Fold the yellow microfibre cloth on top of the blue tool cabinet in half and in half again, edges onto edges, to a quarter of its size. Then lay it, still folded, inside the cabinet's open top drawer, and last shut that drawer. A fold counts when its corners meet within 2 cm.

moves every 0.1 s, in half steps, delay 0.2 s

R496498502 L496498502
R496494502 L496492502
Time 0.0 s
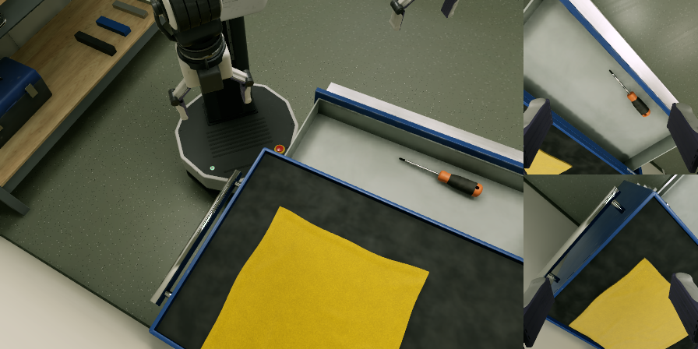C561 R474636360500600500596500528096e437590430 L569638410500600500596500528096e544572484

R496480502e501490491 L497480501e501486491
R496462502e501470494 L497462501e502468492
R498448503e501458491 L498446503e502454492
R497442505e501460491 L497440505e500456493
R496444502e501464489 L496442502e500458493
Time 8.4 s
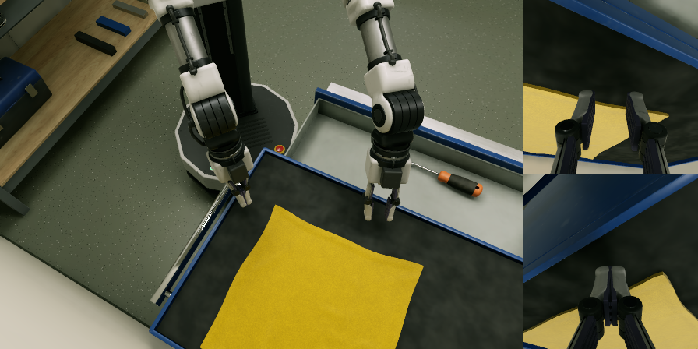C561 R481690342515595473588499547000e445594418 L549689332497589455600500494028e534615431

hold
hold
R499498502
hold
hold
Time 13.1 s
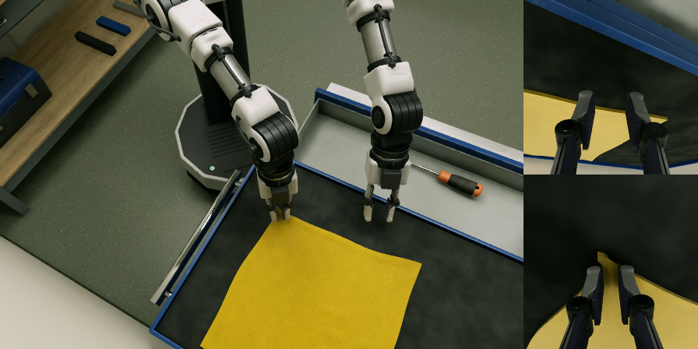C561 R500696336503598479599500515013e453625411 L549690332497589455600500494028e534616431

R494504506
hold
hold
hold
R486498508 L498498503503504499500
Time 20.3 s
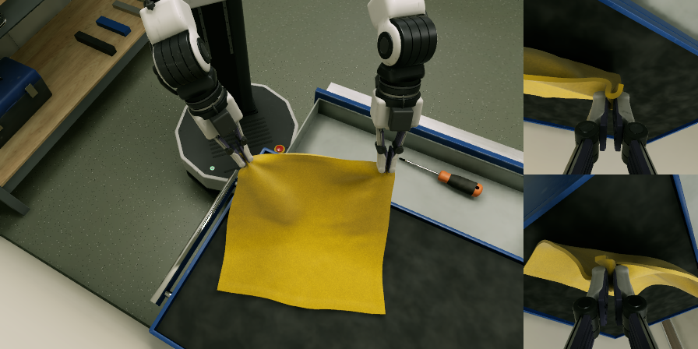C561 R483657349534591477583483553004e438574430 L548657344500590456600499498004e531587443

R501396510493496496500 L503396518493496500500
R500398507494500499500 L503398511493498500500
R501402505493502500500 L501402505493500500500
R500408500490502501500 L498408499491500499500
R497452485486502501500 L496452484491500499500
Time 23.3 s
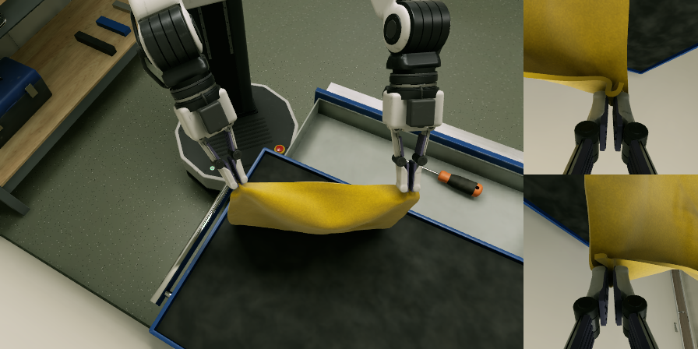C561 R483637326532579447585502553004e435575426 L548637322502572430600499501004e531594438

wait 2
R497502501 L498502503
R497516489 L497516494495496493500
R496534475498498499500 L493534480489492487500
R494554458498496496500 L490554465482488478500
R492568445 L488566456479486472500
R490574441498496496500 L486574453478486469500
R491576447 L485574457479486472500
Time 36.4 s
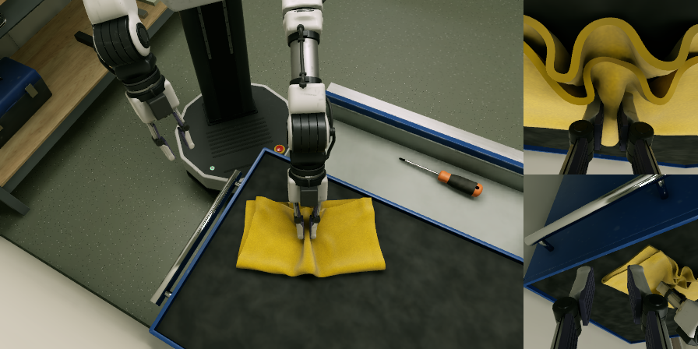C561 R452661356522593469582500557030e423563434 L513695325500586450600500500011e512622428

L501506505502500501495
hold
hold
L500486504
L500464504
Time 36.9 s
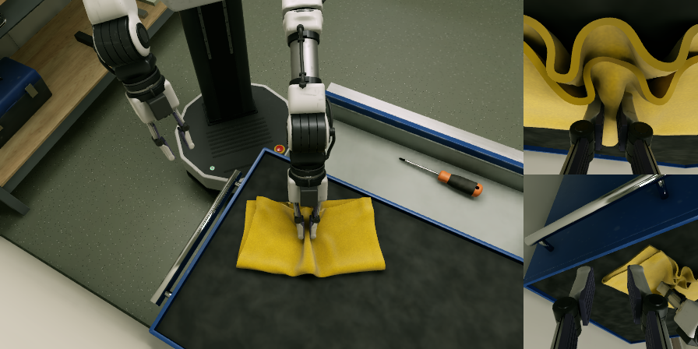C561 R452661356522593469582500557030e423563434 L513695325500587450600500501010e512622428

L500436504
L500416504
L499406506
L496410507497500501500
L493416508491502508500
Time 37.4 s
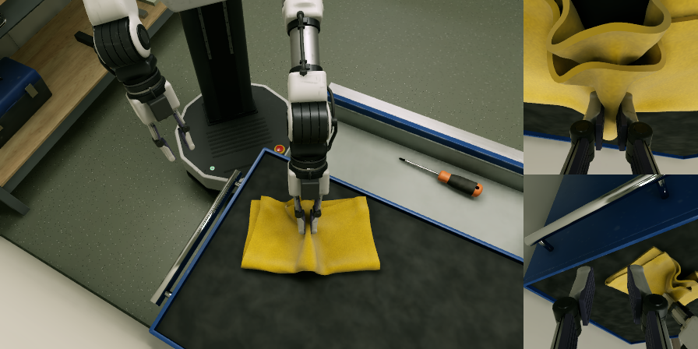C561 R452661356522593470582500557030e423563435 L513685325500587450600500501010e512615429

L492424507484502516500
L489428507478502522500
L486432508477502524500
L486446508479502520500
L492460507485502514500
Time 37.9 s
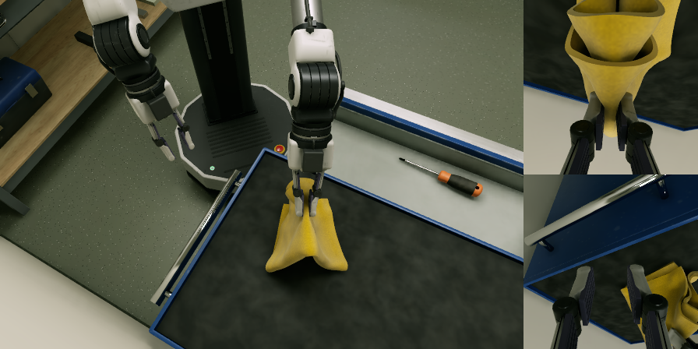C561 R452661356522593470582500557030e423563434 L511665326493581442600508499010e511600434

L495482504
L500492504498500503500
hold
hold
L500498504
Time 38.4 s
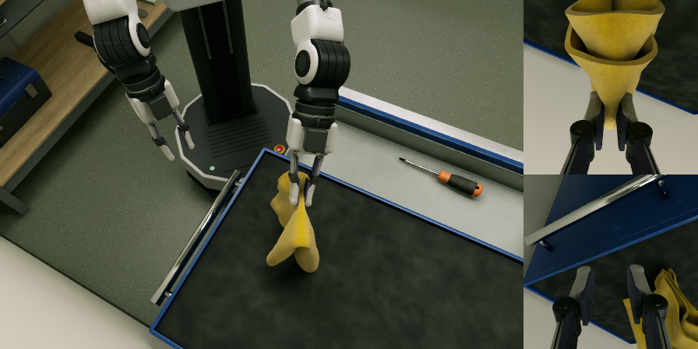C561 R452661356522593469582500557030e423563434 L508657326484574434598518497010e511592438

hold
hold
hold
hold
hold
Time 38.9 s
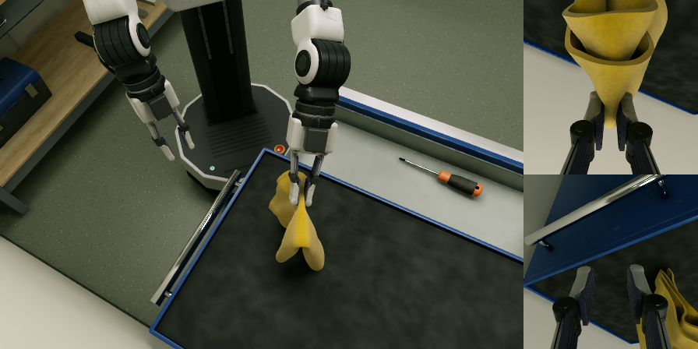C561 R452661356522593469582500557030e423563434 L509656326484573434598519497010e511592438

hold
hold
hold
hold
hold
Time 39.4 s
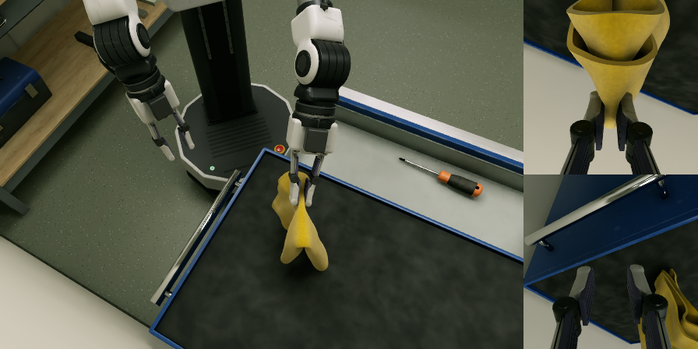C561 R452661356522593469582500557030e423563434 L509657326484573434598519497010e511592438

hold
hold
L516512504498500503500
L533528503499500506500
L552546502499500509500
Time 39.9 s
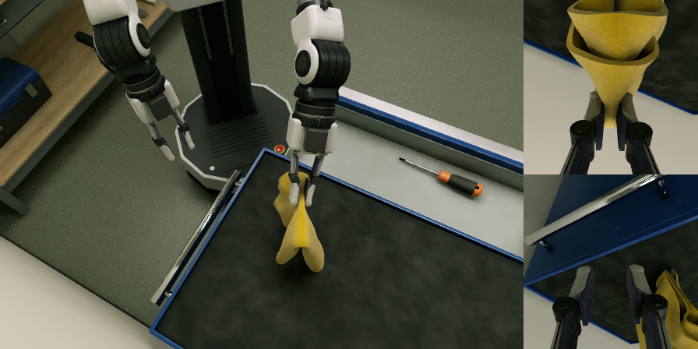C561 R452661356522593469582500557030e423563434 L509657326484573434598519497010e511592438

L562554501499500511500
L570556503499500511500
L570554503499500511500
L570552503500500512500
L571554501500500512500
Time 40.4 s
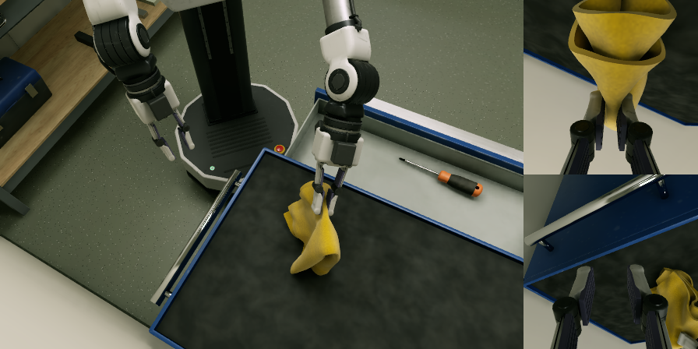C561 R452661356522593469582500557030e423563434 L521667326479572433597526497010e521598435

L572552502499500509500
L572552502499500509500
L572548502498500508500
L573548501499500506500
L575542502500498504500
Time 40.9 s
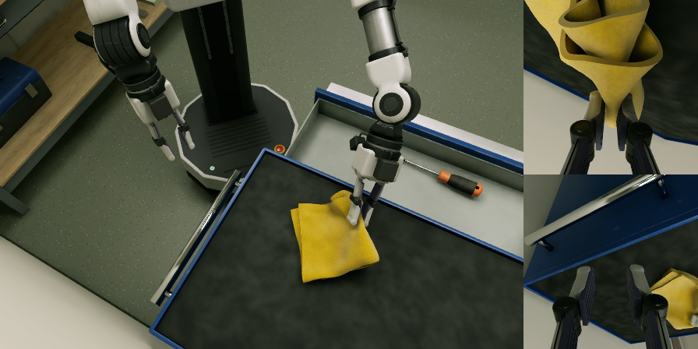C561 R452661356522593469582500557030e423563434 L538681325473570434594534497010e536610433

L575534502500498504500
L564522502
L544512504
L520502505
hold
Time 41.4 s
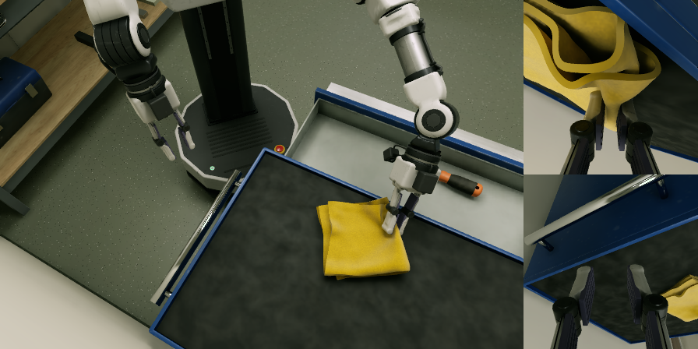C561 R452661356522593469582500557030e423563435 L557691325470569434592538497010e548628432

hold
hold
hold
hold
hold
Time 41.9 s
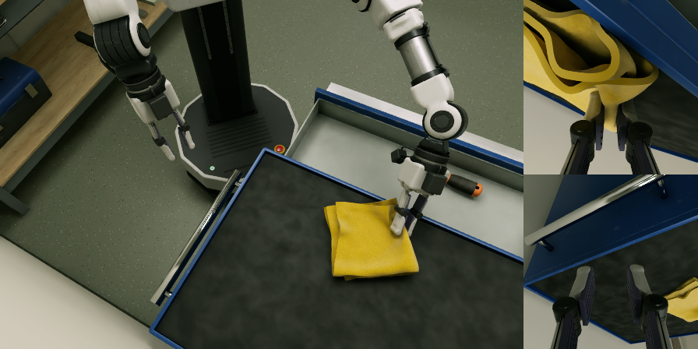C561 R452661356522593469582500557030e423563435 L560691325470568434593538497010e549632433

L493496508
L492496507
hold
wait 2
L485480505501500498500
L473460507500500496500
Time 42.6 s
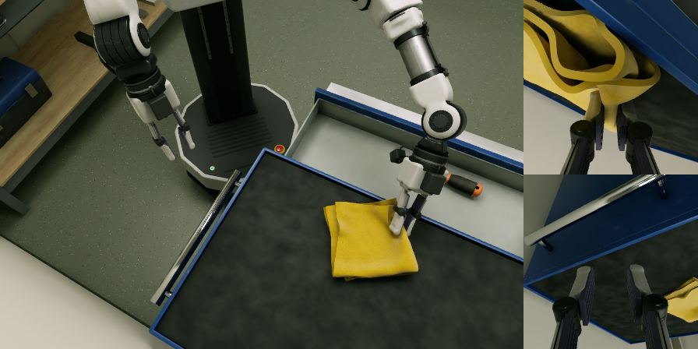C561 R452661356522593469582500557030e423563435 L559691325470568434593538497009e549631433

L458436508500500493500
L449424508501500491500
L445420508502500492500
L441424506501500494500
L438430504504500498500
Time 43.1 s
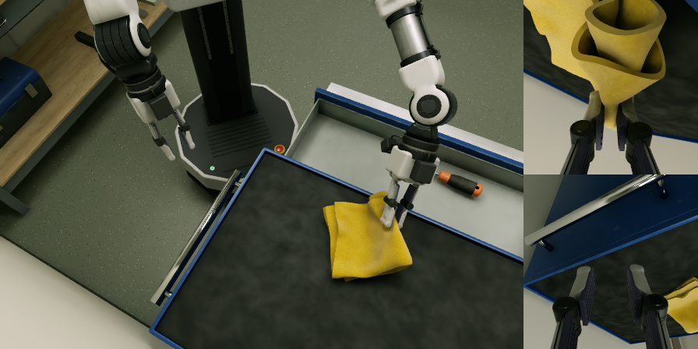C561 R452661356521593469582500557030e423563435 L551679325474570433594533497009e545617433

L433432501508500502500
L428438500509500505500
L426440501508498507500
L423446502508498507500
L418448502509500508500
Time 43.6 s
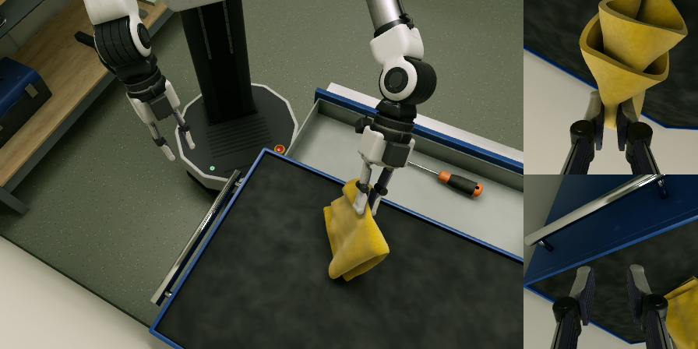C561 R452661356521593469582500557030e423563434 L535663325474573437594533500009e534604435

L418460502508500509500
L421470501507500508500
L423484502507500508500
L425492503507500508500
L425498503507498508500
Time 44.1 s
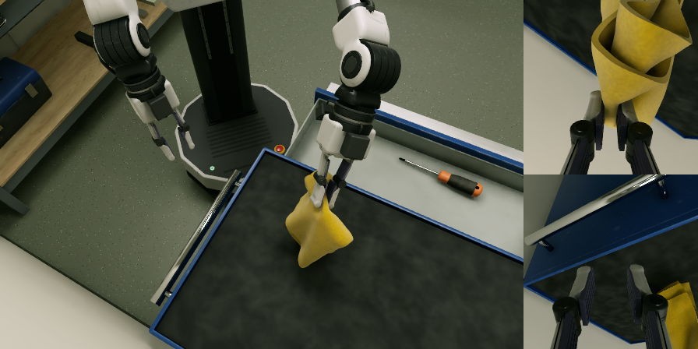C561 R452661356521593469582500557030e423563435 L516653324471576442592538503009e523601434

L425500503505500507500
L426502504505500507500
L431502504505500507500
L442502504
L460500505502500504500
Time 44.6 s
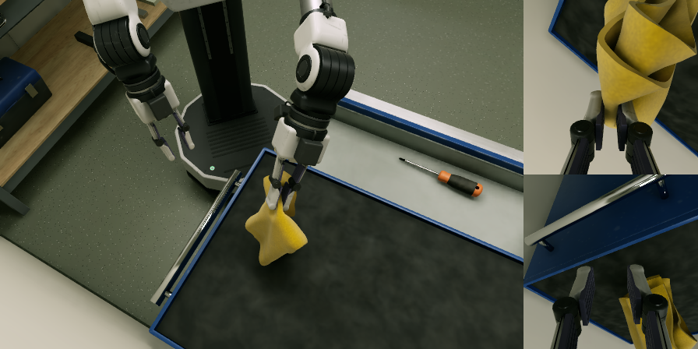C561 R452661356522593469582500557030e423563435 L497653323467577446590543506009e514604432

L481500505
L496498507501500503500
hold
hold
hold
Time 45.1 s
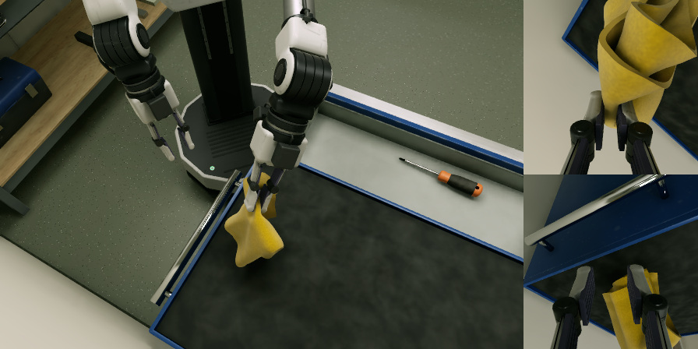C561 R452661356522593469582500557030e423563434 L490654323465577447589545507009e510608431

hold
hold
L503500506
L505500507
hold
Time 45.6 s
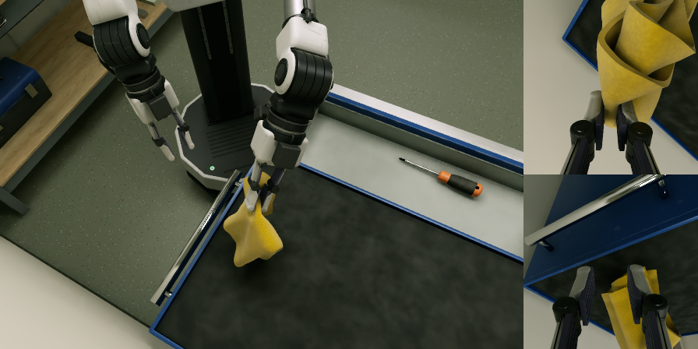C561 R452661356522593469582500557030e423563434 L490654323465577447589545507009e510608431

hold
hold
hold
hold
hold
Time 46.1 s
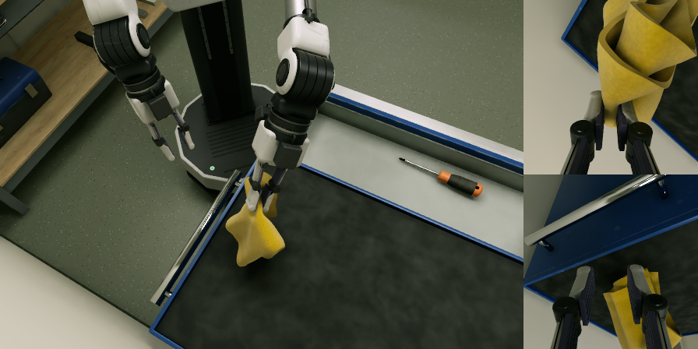C561 R452661356522593469582500557030e423563434 L490654323465577447589545507009e511608431

hold
L512514507
L523530508
L537550507
L545558510
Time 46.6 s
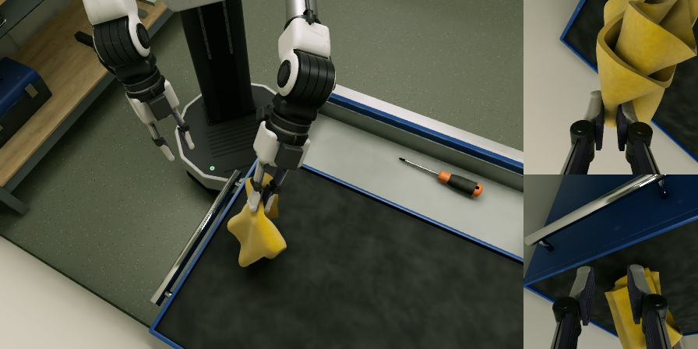C561 R452661356522593469582500557030e423563434 L492656323465577447589545507009e511608431

L551562511499500502500
L554560510500498504500
L557558509500498504500
L559556510500500504500
L560554509499500506500
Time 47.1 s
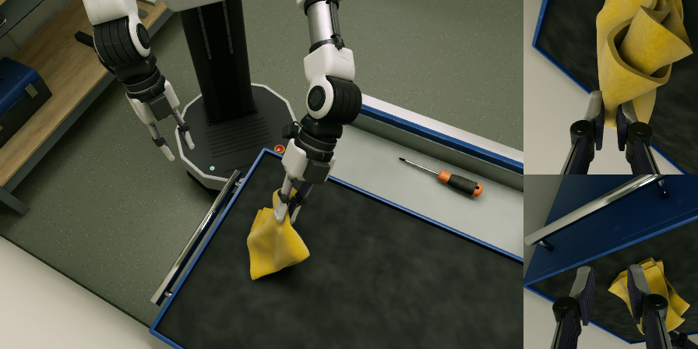C561 R452661356522593469582500557030e423563434 L503670324463577447588547507009e517609431

L561554510
L561552510
L563550511
L566546510
L566538510
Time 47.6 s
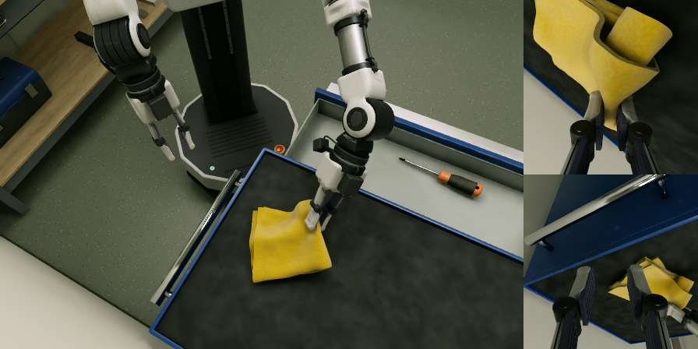C561 R452661356522593469582500557030e423563434 L518684325461575447586550507009e527617429

L557524509
L541514509
L519504506
hold
hold
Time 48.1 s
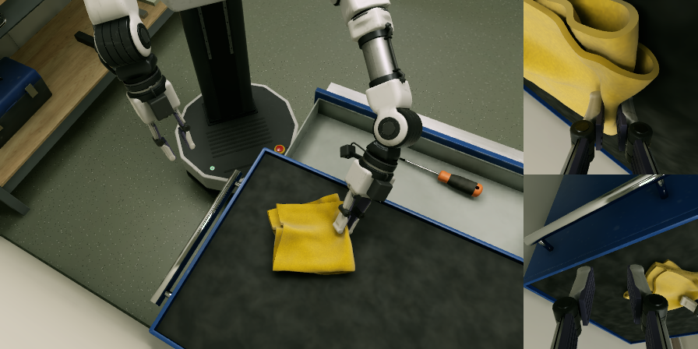C561 R452661356522593469582500557030e423563435 L532692326461575447586550507009e536625429

L497496505
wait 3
L497496505
hold
hold
L497498505
hold
hold
L499498506499500502500
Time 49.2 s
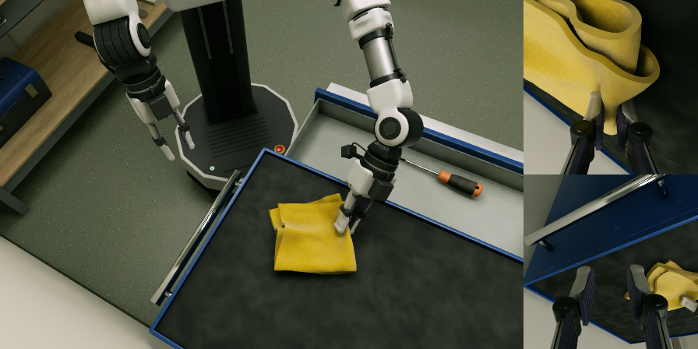C561 R452661356522593469582500557030e423563435 L532691326461575447587550507009e536625429

R507502500500498500500
R528508491502496501500
R552518481502492501500 L500498504
R576524472502488501500
R589530466503486502500
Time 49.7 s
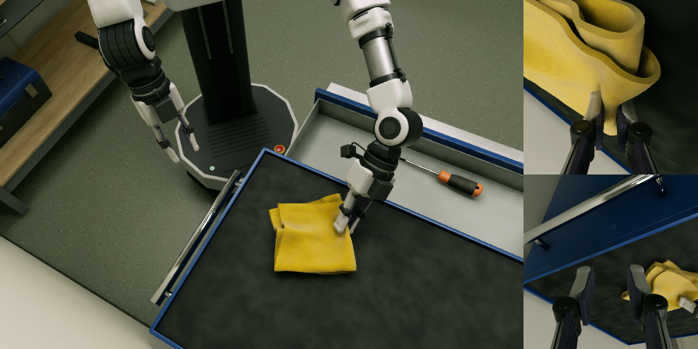C561 R455662355522593471581500558030e424564434 L532691326461575446586550507009e536625429

R595532462503484502500
R595532462502484501500
R594532464502484501500
R593532466502484501500
R588534467502486501500
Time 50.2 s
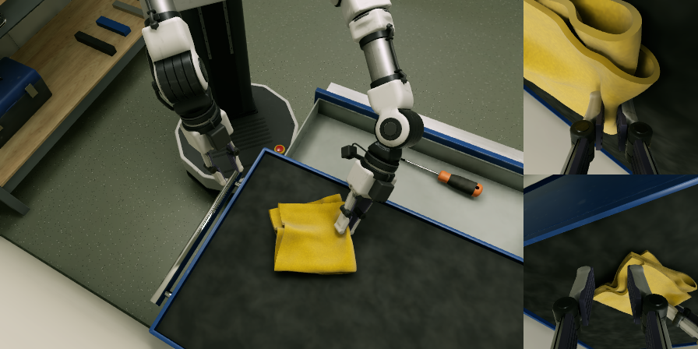C561 R477670346522594476573500568030e438578425 L532691326461575446586550507009e536626429

R581536468500488500500
R566538473
R553540480
R544542484
R537542487
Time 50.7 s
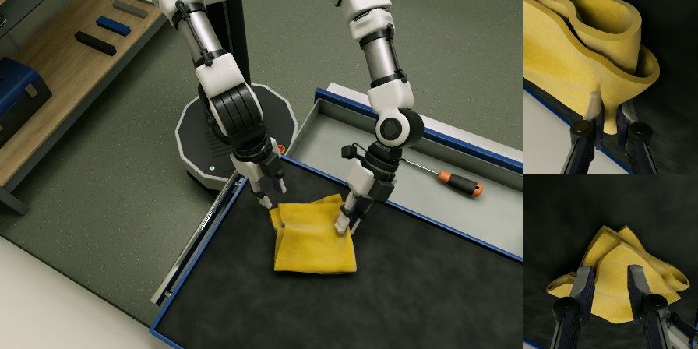C561 R497679338522595480567500574030e447599416 L532691326461575446586550507009e536625429

R527534490
R516522496498500499500
hold
hold
hold
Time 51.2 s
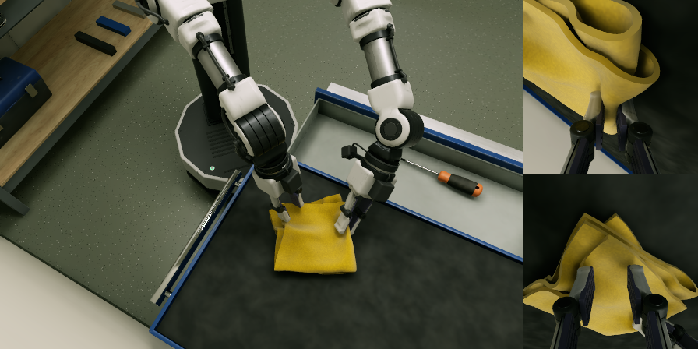C561 R505688335523595480567500574030e451615411 L532691326461575446586550507009e536625429

hold
hold
R494500503
hold
hold
R497496505
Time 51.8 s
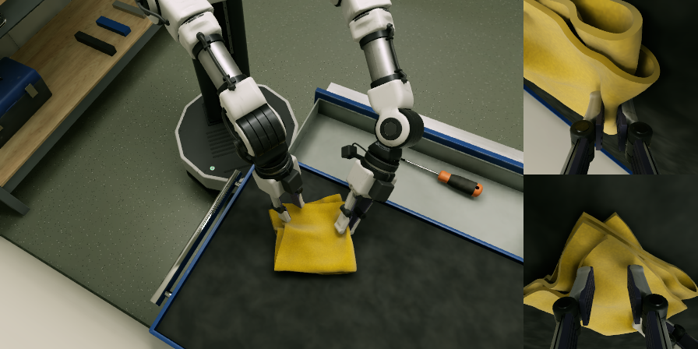C561 R505688335523595479567500574030e451616411 L532691326461575446586550507009e536625429

hold
hold
R497500505
R497504505
R497508505
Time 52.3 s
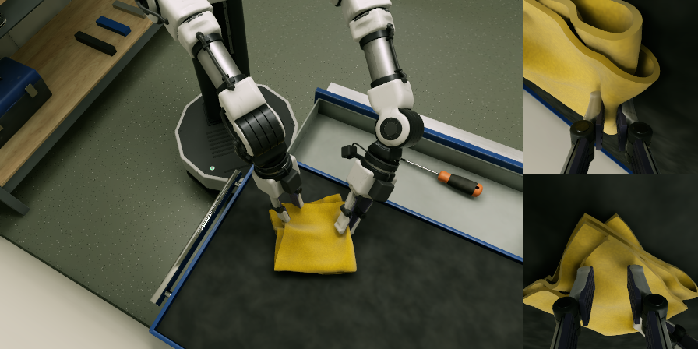C561 R505687335523595479567500574030e451615411 L532691326461575446586550507009e536625429

R499510506
R499510506
R498510508
R496510507
R497510505
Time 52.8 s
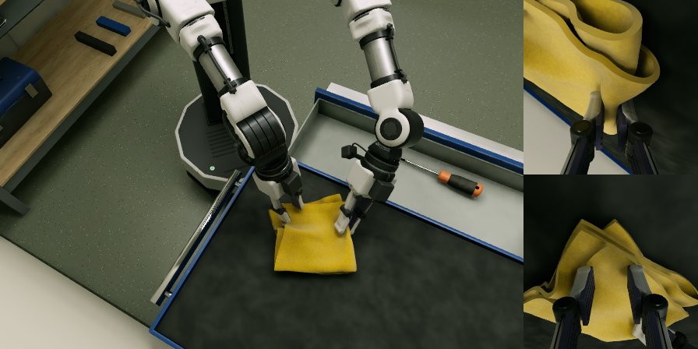C561 R505690335523595479567500574030e451616411 L532691326461575446586550507009e536625429

R497512505
R497512505
R497512505
R497512505
R497514505
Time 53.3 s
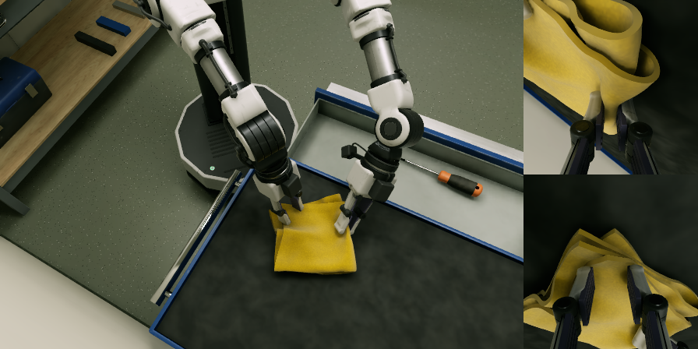C561 R505693335523595479567500574030e451617411 L532691326461575446586550507009e536625429

R496498502
hold
hold
R497502505
hold
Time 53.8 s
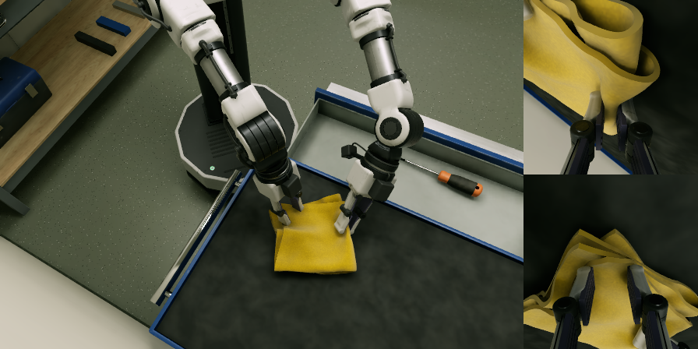C561 R505693335523595479567500574030e451618411 L532691326461575446586550507009e537626429

hold
R497502505500500500492
R497504505500500500490
R497504505500500500490
R497504505500500500490
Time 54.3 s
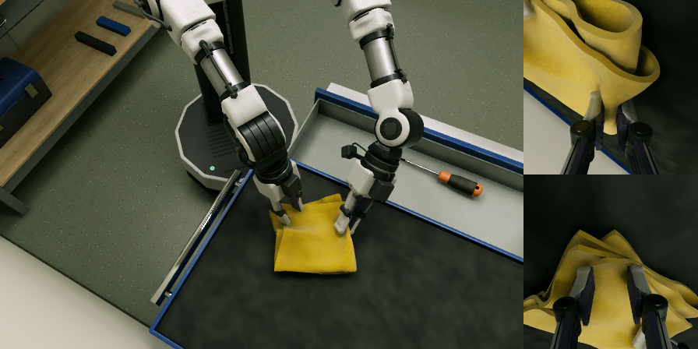C561 R505693335523595479567500574025e451618411 L532691326461575446586550507009e537626429

R497504505502500501490
R498506503502500501494
R496506502500500500494
hold
hold
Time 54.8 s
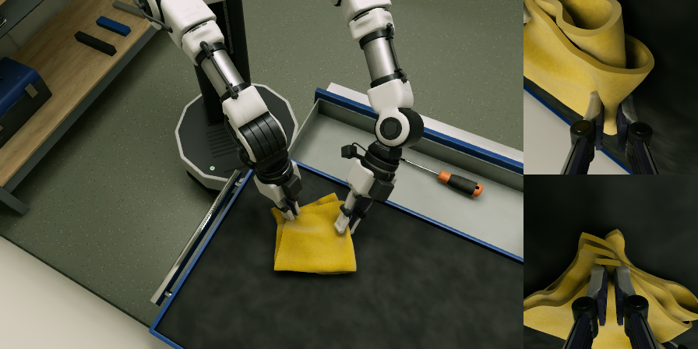C561 R505694335523595479567500574005e451619411 L532691326461575446586550507009e536626429

R497504505
hold
R497504505500500500490
hold
hold
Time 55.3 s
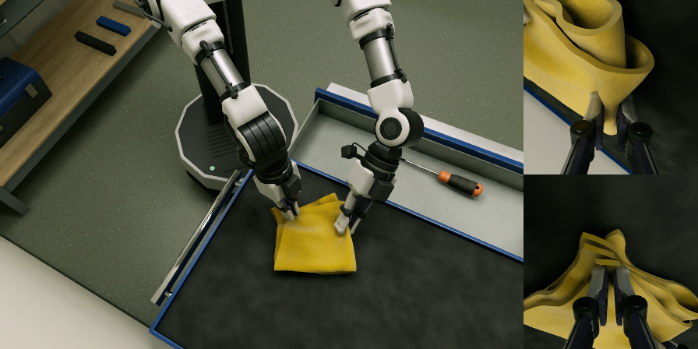C561 R505694335523595479567500574004e451618411 L532691326461575446586550507009e537626429

R501490503 L499486506501500498500
R503478502 L500474504500500496500
R508462502 L500460504500500493500
R511450501 L500456507501500491500
R514442503501498498500 L505446507501500491500
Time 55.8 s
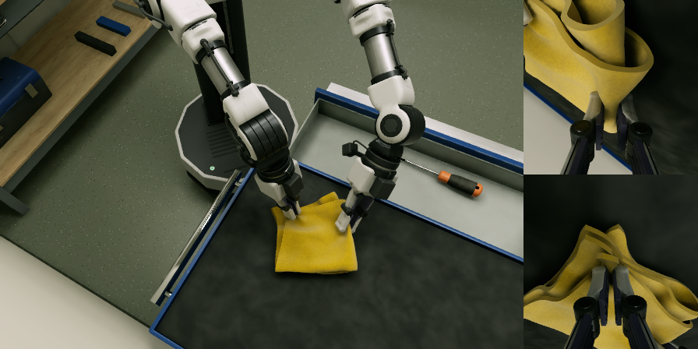C561 R506691335523595479567500574004e451618411 L532688326462575447587549507009e536624429

R514440503500498496500 L508442507502500492500
R519434504497498489500 L513432505500498488500
R521430503497498482500 L519424504500498484500
R522424506497498477500 L522416506499500481500
R520424505497498477500 L522416506499500481500
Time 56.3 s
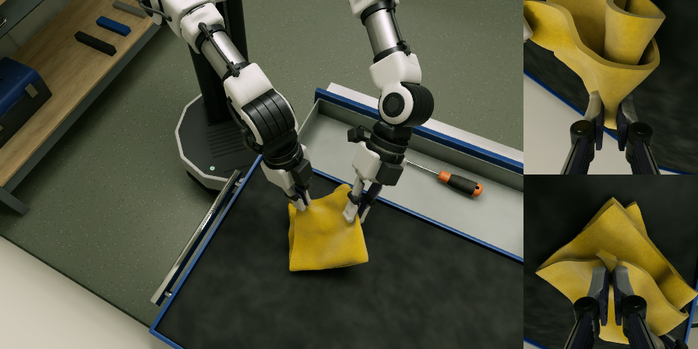C561 R511677334527594478566498575004e452616412 L535675326469578446591541507009e535615431

R520424505496498479500 L523418504498498483500
R521430503495498481500 L523422504498498483500
R517442503496498484500 L519436504499498486500
R509462505498498487500 L511458504499500490500
R501480505 L504480505
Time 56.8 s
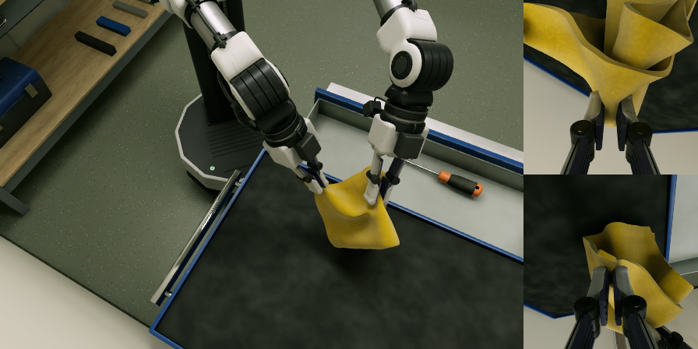C561 R517659334543587476564490576004e450607414 L541655326481582446596527508009e534607433

R498492503
hold
hold
hold
hold
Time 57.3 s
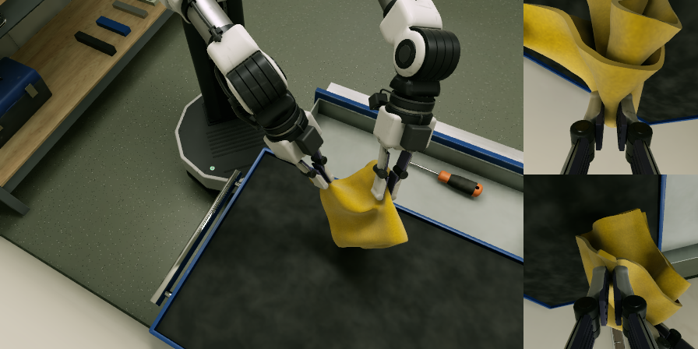C561 R519655334546585476563487576004e450605414 L543651326484582446597524508009e535607433

L495498509
R495500509
L493500508
R495498509 L495500509
L495498509
